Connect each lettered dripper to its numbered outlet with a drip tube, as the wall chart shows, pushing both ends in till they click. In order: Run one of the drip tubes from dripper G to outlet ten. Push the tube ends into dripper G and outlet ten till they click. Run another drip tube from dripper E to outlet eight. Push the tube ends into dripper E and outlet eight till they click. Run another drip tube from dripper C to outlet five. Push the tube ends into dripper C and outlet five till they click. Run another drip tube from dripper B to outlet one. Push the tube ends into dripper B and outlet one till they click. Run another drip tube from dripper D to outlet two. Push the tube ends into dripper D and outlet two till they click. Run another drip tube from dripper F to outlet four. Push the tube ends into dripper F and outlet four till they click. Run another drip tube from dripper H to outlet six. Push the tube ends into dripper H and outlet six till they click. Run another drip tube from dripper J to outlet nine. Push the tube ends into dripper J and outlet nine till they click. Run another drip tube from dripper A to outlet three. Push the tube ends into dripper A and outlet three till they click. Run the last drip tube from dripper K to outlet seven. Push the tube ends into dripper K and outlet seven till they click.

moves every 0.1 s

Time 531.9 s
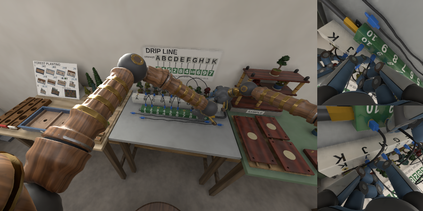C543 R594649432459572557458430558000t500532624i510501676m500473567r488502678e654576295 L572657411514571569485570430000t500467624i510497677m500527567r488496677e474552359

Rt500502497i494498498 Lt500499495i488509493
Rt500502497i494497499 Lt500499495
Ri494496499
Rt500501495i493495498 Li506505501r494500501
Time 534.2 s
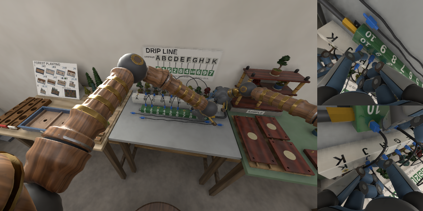C543 R594650432459572556458431559000t500532625i515500678m500473567r481502679e653577295 L572658410514572568485570430000t500467624i522500679m500527567r478500679e473552359

Ri506499500r494500500
Rt500501495i506500500r498500500
Ri503501501r500499500
Rt500501495r501499500
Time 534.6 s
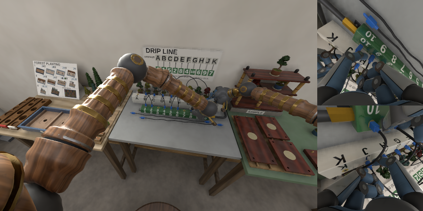C543 R594650432459572556458431559000t500532624i522499678m500473567r477501679e653577295 L572658410514572568485570430000t500467626i522500679m500527567r478501679e473552359

Lr500499500
Lt500499496r500499499
Rt500502496 Lt500499495
R499498499 L499498498t500499496
R503494494t500502497 L497494493
R507488487t500502497e506495491 L493488487t500498497r500500501
